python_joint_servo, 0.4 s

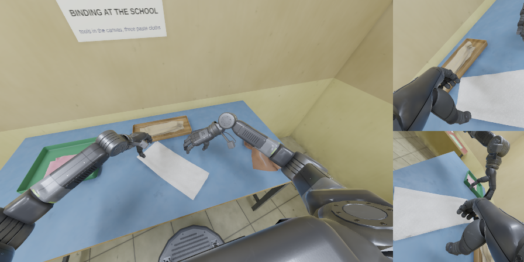R joints 37 40 -41 94 88 -67 -63, 449 -128 121, 15 17 -97, -1 98 17, 70, tips 15 4 124, 21 89 125, 4 89 125, -12 90 122, -27 91 109. L joints 50 37 -62 99 40 -59 35, 523 107 125, 4 -8 -100, -92 39 -7, 70, tips 15 -4 124, 21 -89 125, 4 -90 125, -12 -90 122, -28 -92 108. Torso joints 380. Base. Camera 70 -22 673, 66 -19 -72, -27 -96 0
right.servo_j([0.639, 0.689, -0.720, 1.648, 1.534, -1.168, -1.105])
right.gripper.move(0.070)
right.move_thumb(0.015, 0.004, 0.124)
right.move_index(0.021, 0.089, 0.125)
right.move_middle(0.004, 0.089, 0.125)
right.move_ring(-0.012, 0.090, 0.122)
right.move_little(-0.027, 0.091, 0.109)
left.servo_j([0.873, 0.645, -1.081, 1.721, 0.702, -1.024, 0.610])
left.gripper.move(0.070)
left.move_thumb(0.015, -0.004, 0.124)
left.move_index(0.021, -0.089, 0.125)
left.move_middle(0.004, -0.090, 0.125)
left.move_ring(-0.012, -0.090, 0.122)
left.move_little(-0.028, -0.092, 0.108)
torso.move(0.380)
base.move(0.000, 0.000, 0.000)

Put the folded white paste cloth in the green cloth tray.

right.servo_j([0.707, 0.606, -0.775, 1.583, 1.411, -1.170, -0.825])
left.servo_j([0.748, 0.680, -1.008, 1.867, 0.551, -1.114, 0.930])
left.move_little(-0.028, -0.091, 0.108)
